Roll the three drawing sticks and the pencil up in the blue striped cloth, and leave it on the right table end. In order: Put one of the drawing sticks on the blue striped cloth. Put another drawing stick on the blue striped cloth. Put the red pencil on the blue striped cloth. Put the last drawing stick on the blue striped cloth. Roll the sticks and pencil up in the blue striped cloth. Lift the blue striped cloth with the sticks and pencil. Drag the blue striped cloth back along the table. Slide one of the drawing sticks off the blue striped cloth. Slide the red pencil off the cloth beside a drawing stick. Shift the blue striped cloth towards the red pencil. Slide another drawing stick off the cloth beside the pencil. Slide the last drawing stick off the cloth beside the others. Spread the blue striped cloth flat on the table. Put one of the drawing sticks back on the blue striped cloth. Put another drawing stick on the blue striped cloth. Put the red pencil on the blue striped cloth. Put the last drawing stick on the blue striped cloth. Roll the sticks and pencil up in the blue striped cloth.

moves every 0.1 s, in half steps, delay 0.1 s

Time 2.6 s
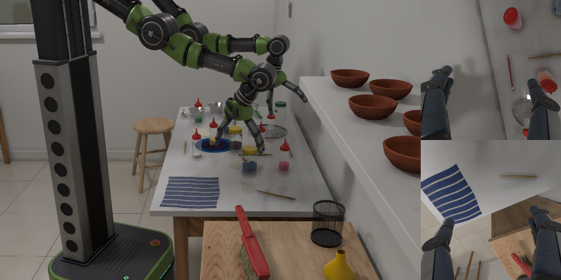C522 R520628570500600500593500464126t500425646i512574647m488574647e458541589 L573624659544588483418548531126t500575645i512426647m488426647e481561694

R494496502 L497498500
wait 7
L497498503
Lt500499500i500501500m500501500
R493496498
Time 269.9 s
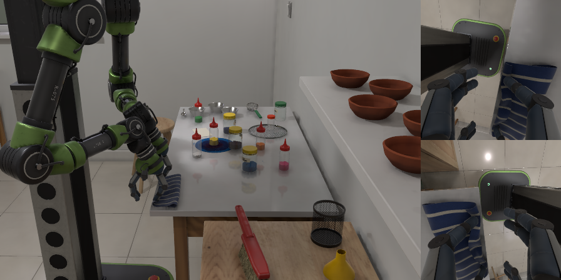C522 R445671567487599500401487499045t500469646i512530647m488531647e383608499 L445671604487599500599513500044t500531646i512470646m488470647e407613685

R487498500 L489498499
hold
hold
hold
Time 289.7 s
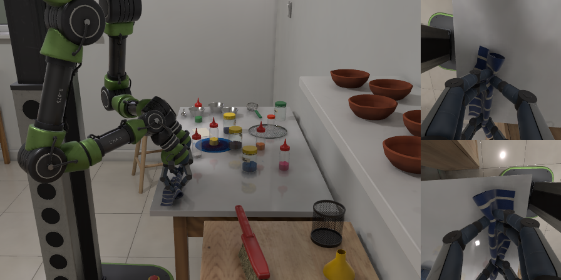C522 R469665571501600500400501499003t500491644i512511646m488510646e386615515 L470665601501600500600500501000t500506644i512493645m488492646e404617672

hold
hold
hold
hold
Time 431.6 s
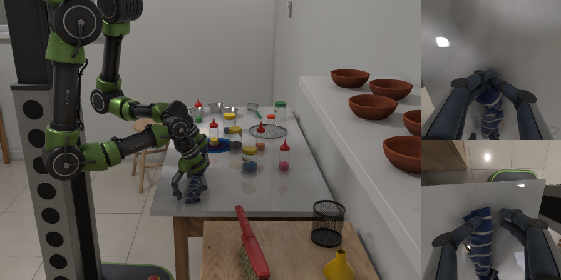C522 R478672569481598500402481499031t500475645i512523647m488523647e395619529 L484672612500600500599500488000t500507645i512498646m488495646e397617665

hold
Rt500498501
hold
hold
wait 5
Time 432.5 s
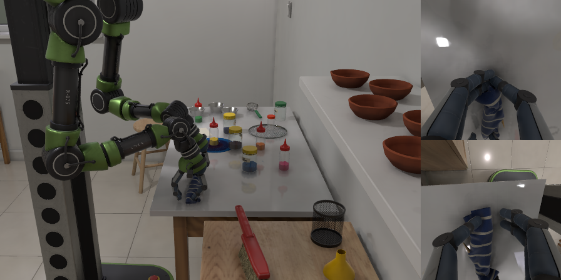C522 R478671569481598500402481499031t500476645i512523647m488523647e395619529 L484672612500600500599500488000t500507645i512498646m488495646e397617665

hold
Rt500497501
hold
hold
hold
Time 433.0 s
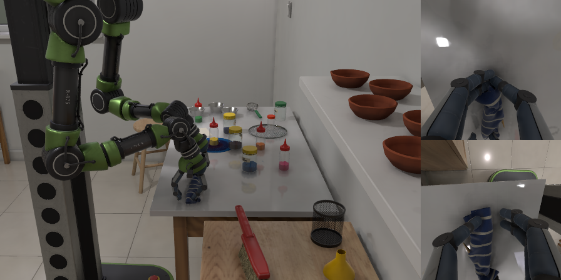C522 R478671569481598500402481499031t500475645i512523647m488523647e395619529 L484672612500600500599500488000t500507645i512498646m488495646e397617665

hold
hold
hold
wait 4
Li500501499m500503499
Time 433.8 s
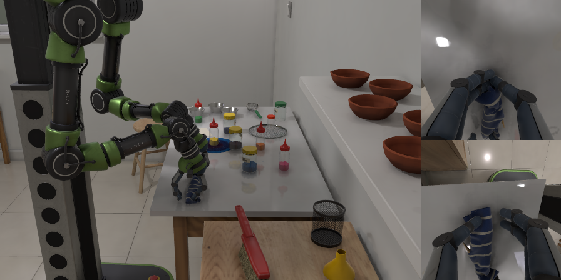C522 R478671569481598500402481499031t500475646i512523647m488523647e395619529 L484672612500600500599500488000t500507645i512498646m488495646e397617665

Lt500500499i500497500m500499500
L502498499t500505500i500491500m500494500
Lt500508500i500489500m500491500
Li500491501
hold
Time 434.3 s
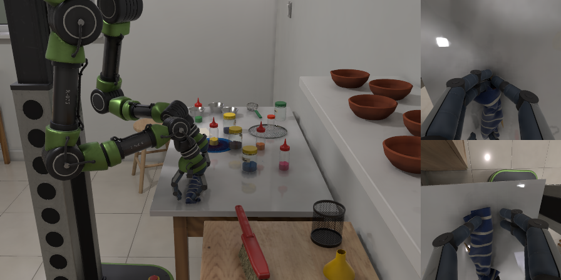C522 R478671569481598500402481499031t500475646i512523647m488523647e395619529 L485672612500600500599500488002t500511645i512492646m488491646e397617665

hold
hold
Li500499500
hold
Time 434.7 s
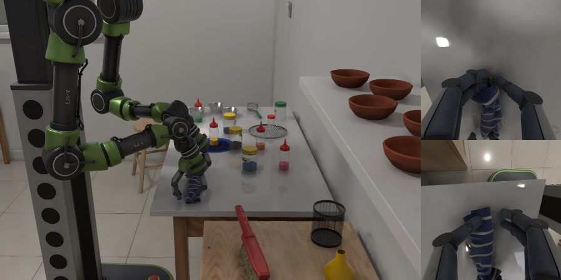C522 R478671569481598500402481499031t500475646i512523647m488523647e395619529 L485672612500600500599500488012t500515645i512486647m488486646e397617665

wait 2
L498500504
L498498507
L499496511
L499494514m500499500
L498490517
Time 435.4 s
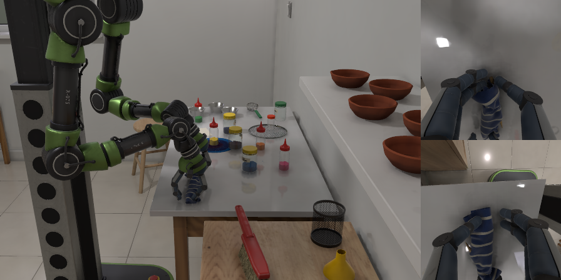C522 R478671569481598500402481499031t500475646i512523647m488523647e395619529 L484672613500600500599500488012t500515645i512486647m488486646e397617665

L498484517t500501500i500499500
L499476514m500499500
L500468510t500502500i500498500m500498500
L501462504498500501500
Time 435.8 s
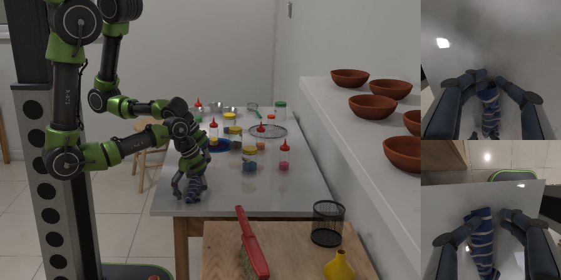C522 R478671569481598500402481499031t500475646i512523647m488523647e395619529 L484669616500600500599500488013t500516645i512485647m488485646e394616665

L502460496497498503500t500502500i500498500m500498500
L501468486495498507500
L504478476490498510500t500502500i500498500m500498500
Rt500498501 L506486467487498513500m500499500
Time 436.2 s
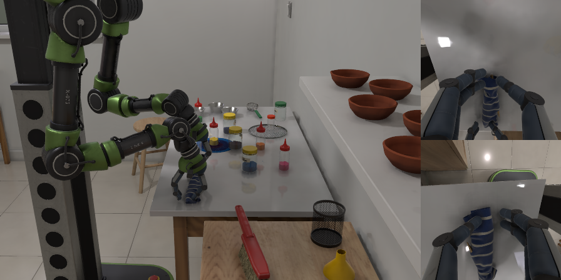C522 R478671569481598500402481499031t500475646i512523647m488523647e395619529 L485663616499600499599501489017t500518645i512484647m488483646e395617664

L507492461486498514500i500498500m500498500
L507496458486498517500m500499500
L509496457486498517500t500502500i500498500m500498500
R497504500 L509496457484496515500
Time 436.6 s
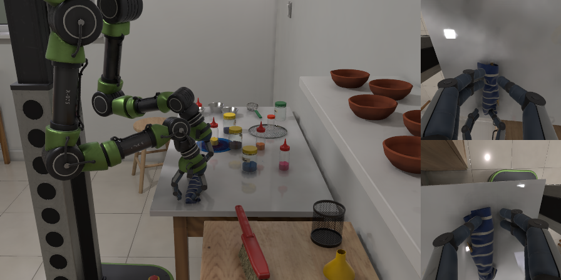C522 R478671569481598500402481499031t500476646i512523647m488523647e395619529 L485661609490599491599509489020t500519645i512482647m488482647e400618660

L506494457484496515500m500498500
L506494457484496515500i500499500
L507494458484498515500t500501500i500499500
L505496459484500515500i500499500m500499500
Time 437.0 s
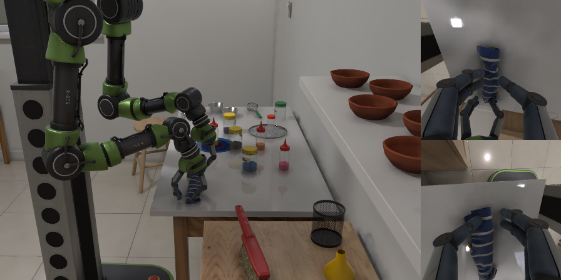C522 R478671569481598500402481499031t500476646i512523647m488523647e395619529 L487660601481596481598517490024t500521645i512480647m488480647e407620656

L503500459484500515500t500502500i500498500m500499500
L501500458486502517500m500499500
Rt500497500 L501502458486502517500m500499500
L503500459484502515500m500499500
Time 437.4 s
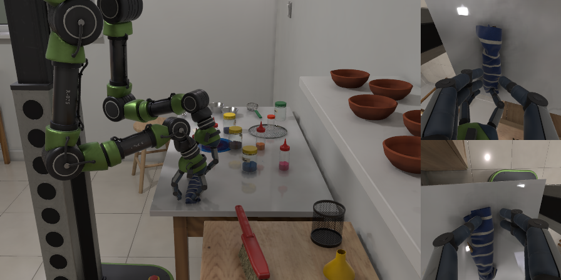C522 R478671569481598500402481499031t500476646i512523647m488523647e395619529 L487660594472592473596526488027t500523645i512479647m488479647e412621652

L500502462484502515500t500501500i500499500m500498500
L498502460484502515500m500499500
Rt500497501 L497502461486502514500t500501500m500499500
L498504463487502513500
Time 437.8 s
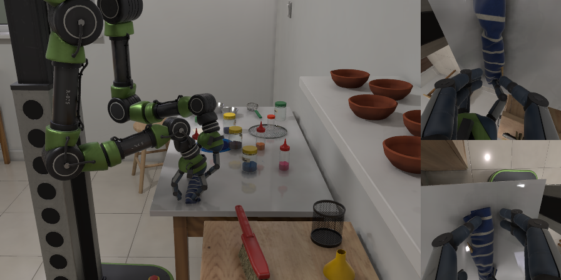C522 R478672569481598500402481499031t500475645i512523647m488523647e395619529 L487660587463586465593534484029t500523645i512478647m488477647e417621650

L497504468489502512500
L498506473490502510500
L498508478494502508500
L497512484495500504500
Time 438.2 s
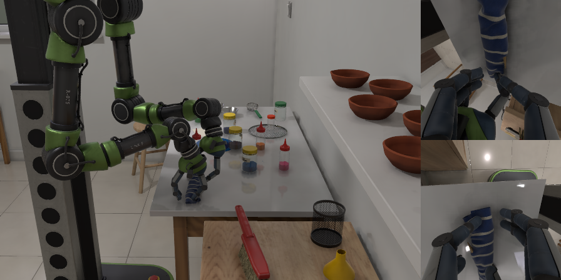C522 R478672569481598500402481499031t500475645i512523647m488523647e395619529 L487661580456580460590540480029t500524645i512477647m488477647e421621648

L497512490497500503500
L496510493
L497508497
Rt500497502
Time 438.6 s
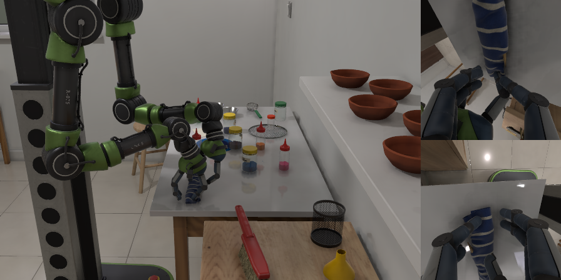C522 R478672569481598500402481499031t500475645i512523647m488523647e395619529 L487663578454578458589541479030t500524645i512477647m488477647e422621647

L499502498
hold
Rt500497501
hold
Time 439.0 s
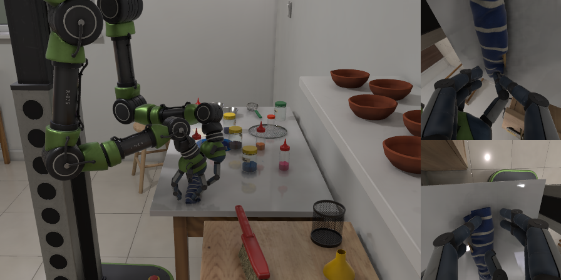C522 R478671569481598500402481499031t500476646i512523647m488523647e395619529 L487664578454578458589541479030t500524645i512477647m488477647e422621647

L498500501
L498502501
L498506501
Rt500497500 L498510501
L497514503
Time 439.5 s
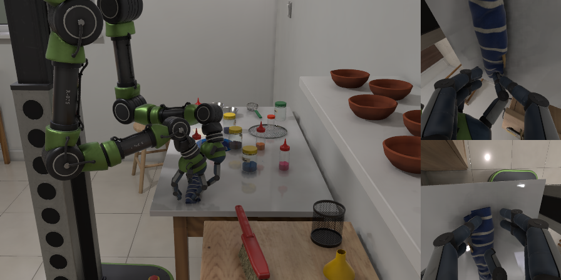C522 R478671569481598500402481499031t500476646i512523647m488523647e395619529 L487665578454578458589541479030t500524645i512477647m488477647e422621647

L496516501
L496514501
Rt500497501 L497514500
L497512500
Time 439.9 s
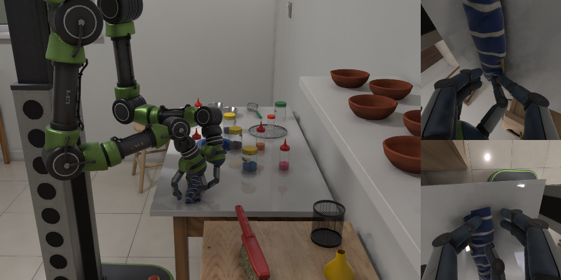C522 R478672569481598500402481499031t500475645i512523647m488523647e395619529 L486667578454578458589541479030t500524645i512477647m488477647e422621647

L496510501
L495506504
L498502507
L498500510
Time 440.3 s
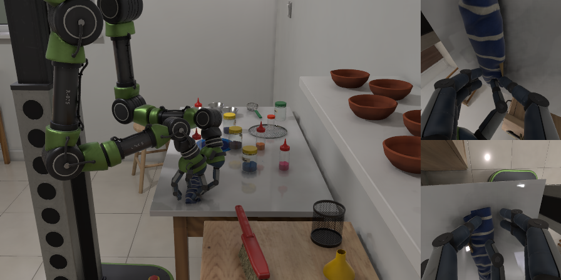C522 R478672569481598500402481499031t500475645i512523647m488523647e395619529 L486669578454578458589541479030t500524645i512477647m488477647e421621647

L497500513
L497500513
L496500511
L496500511
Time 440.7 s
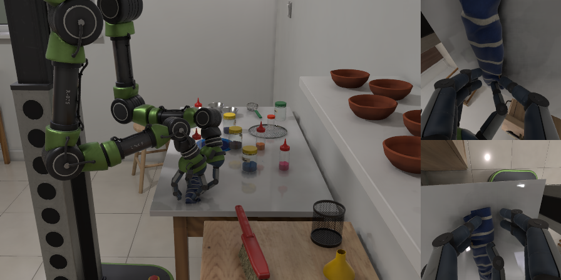C522 R478672569481598500402481499031t500475645i512523647m488523647e395619529 L486669580454578458589541479030t500524645i512477647m488477647e420621648

L496500511
L497500513
L499500511
L497500513
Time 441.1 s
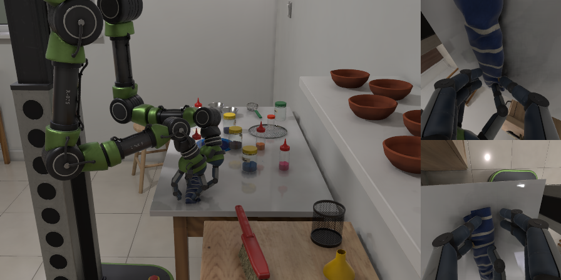C522 R478672569481598500402481499031t500475645i512523647m488523647e395619529 L485669582454578458589541479030t500524645i512477647m488477647e419621649

L496500511
L496500508
hold
hold
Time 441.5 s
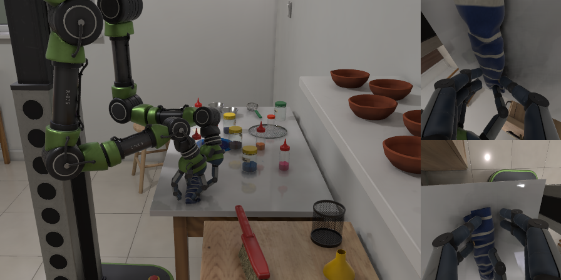C522 R478672569481598500402481499031t500475645i512523647m488523647e395619529 L485669584454578458589541479030t500524645i512477647m488477647e418621649

hold
hold
hold
hold
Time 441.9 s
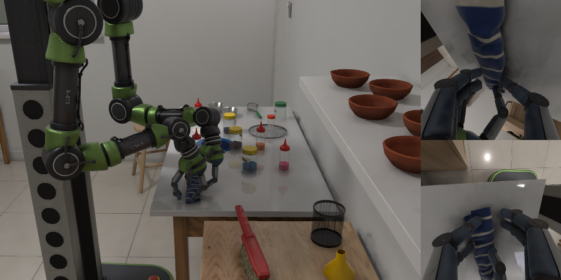C522 R478672569481598500402481499031t500475645i512523647m488523647e395619529 L485669584454578458589541479030t500524645i512477647m488477647e418621649

hold
hold
hold
hold
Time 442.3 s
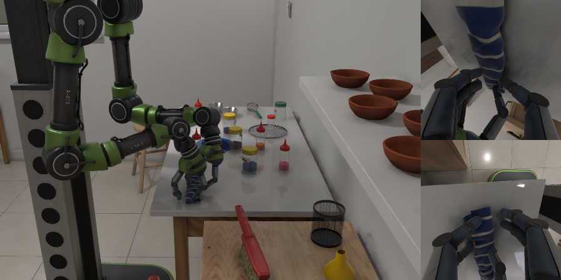C522 R478672569481598500402481499031t500475645i512523647m488523647e395619529 L485669584454578458589541479030t500524645i512477647m488477647e418621649

hold
L500498500
L502494499
L502490496
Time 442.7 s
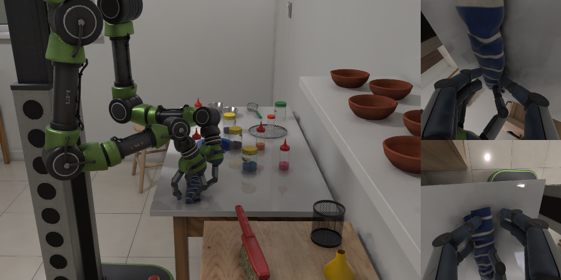C522 R478672569481598500402481499031t500475645i512523647m488523647e395619529 L485669584454578458589541479030t500524645i512477647m488477647e418621649

L505486493
L502484490
L501482486
L496484485
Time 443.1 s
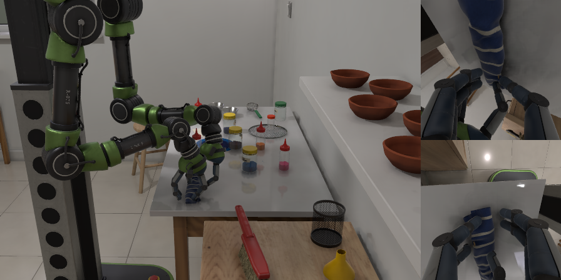C522 R478672569481598500402481499031t500475645i512523647m488523647e395619529 L486667583454578458589541479030t500524645i512477647m488477647e419621649

Rt500497502 L492488484
L489494483
L489498486
Rt500497501 L490500488
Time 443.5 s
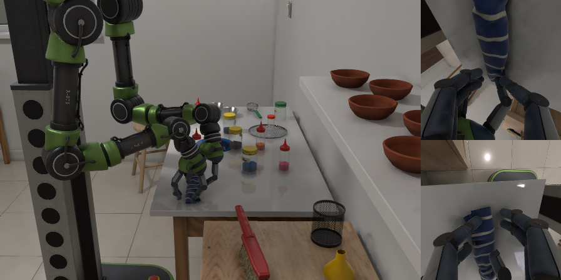C522 R478671569481598500402481499031t500476646i512523647m488523647e395619529 L485665580454578458589541479030t500524645i512477647m488477647e420621648

hold
L496500495
Rt500497500
hold
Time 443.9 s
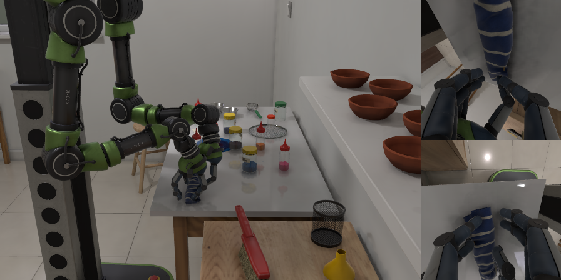C522 R478671569481598500402481499031t500476646i512523647m488523647e395619529 L484665578454578458589541479030t500524645i512477647m488477647e419621648

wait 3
Rt500497501 L494500499
L493502498
L493506498
L495510497
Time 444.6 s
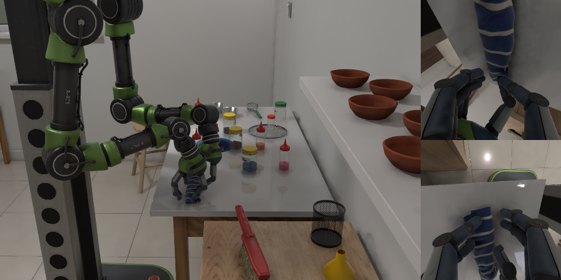C522 R478671569481598500402481499031t500475646i512523647m488523647e395619529 L483666578454578458589541479030t500524645i512477647m488477647e419621649

L496512498
L497512500
L498510501
L498508501
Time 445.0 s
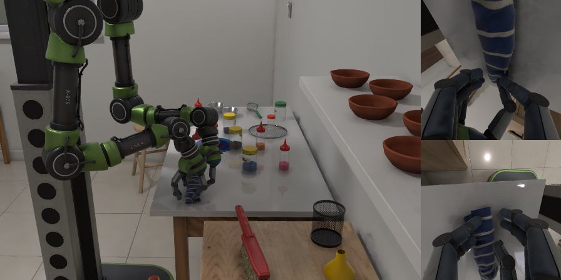C522 R478671569481598500402481499031t500475646i512523647m488523647e395619529 L483668578454578458589541479030t500524645i512477647m488477647e419621649

L498506501
L498502504
L498500507
L499500508
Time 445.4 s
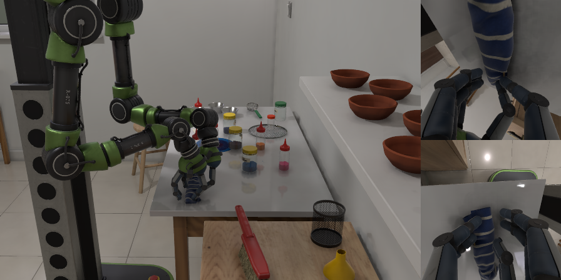C522 R478671569481598500402481499031t500475646i512523647m488523647e395619529 L483669578454578458589541479030t500524645i512477647m488477647e419621649

L499500508
L499500508
L498500510
L498500510
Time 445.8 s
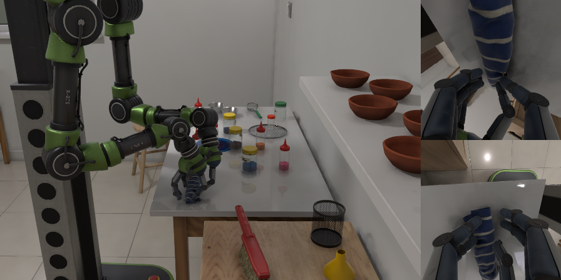C522 R478671569481598500402481499031t500475646i512523647m488523647e395619529 L483669579454578458589541479030t500524645i512477647m488477647e418621649

L499498508
L499498508
L499500508
L499500508
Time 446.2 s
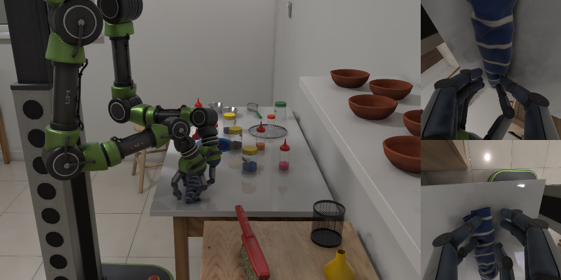C522 R478671569481598500402481499031t500475646i512523647m488523647e395619529 L483669581454578458589541479030t500524645i512477647m488477647e417621650

L499500508
Rt500497500 L499500508
L498500507
hold
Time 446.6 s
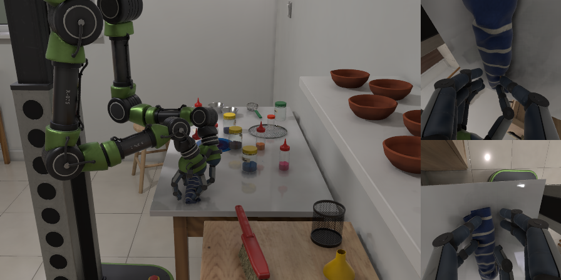C522 R478671569481598500402481499031t500475645i512523647m488523647e395619529 L483669583454578458589541479030t500524645i512477647m488477647e417621650

Rt500497501
hold
hold
hold
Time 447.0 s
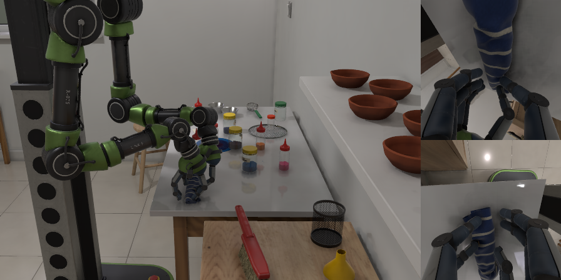C522 R478672569481598500402481499032t500475645i512523647m488523647e395619529 L482669583454578458589541479030t500524645i512477647m488477647e416621650

hold
hold
hold
hold
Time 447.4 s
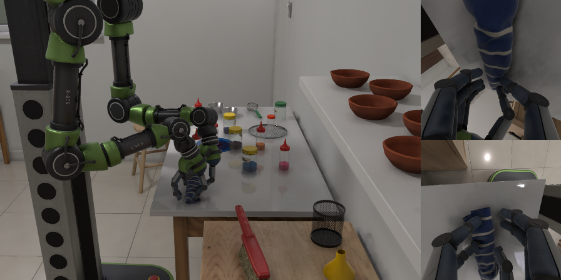C522 R478672569481598500402481499032t500475645i512523647m488523647e395619529 L482669583454578458589541479030t500524645i512477647m488477647e416621650

hold
hold
Rt500497502
hold
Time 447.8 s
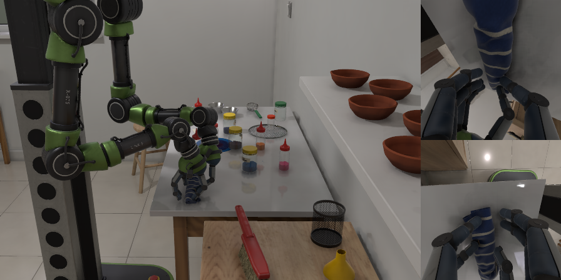C522 R478672569481598500402481499032t500475645i512523647m488523647e395619529 L482669583454578458589541479030t500524645i512477647m488477647e416621650

hold
Rt500497501
hold
hold
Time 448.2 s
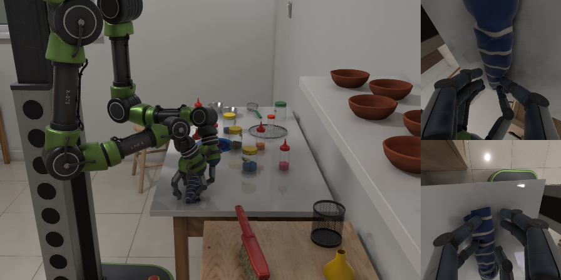C522 R478671569481598500402481499031t500475646i512523647m488523647e395619529 L482669583454578458589541479030t500524645i512477647m488477647e416621650

hold
hold
hold
Rt500497500
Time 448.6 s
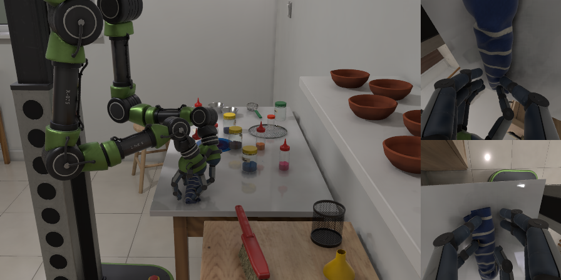C522 R478671569481598500402481499031t500476646i512523647m488523647e395619529 L482669583454578458589541479030t500524645i512477647m488477647e416621650

hold
hold
L500496500
L501494502
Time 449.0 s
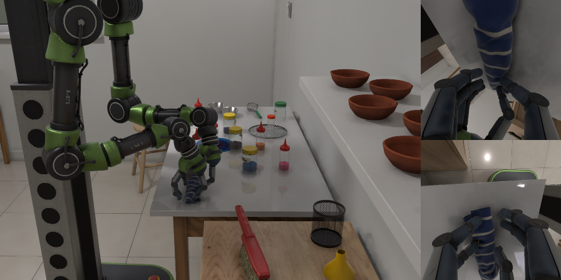C522 R478672569481598500402481499031t500475645i512523647m488523647e395619529 L482669583454578458589541479030t500524645i512477647m488477647e416621650

L503488503
L504482505
L506478508
Rt500497501 L509476511
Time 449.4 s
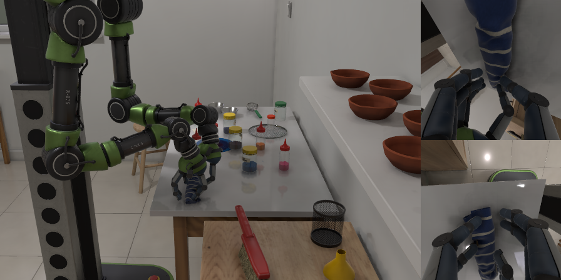C522 R478672569481598500402481499031t500475645i512523647m488523647e395619529 L483667583454578458589541479030t500524645i512477647m488477647e417621650

L510478515
L510478518
L508480519
L506482521
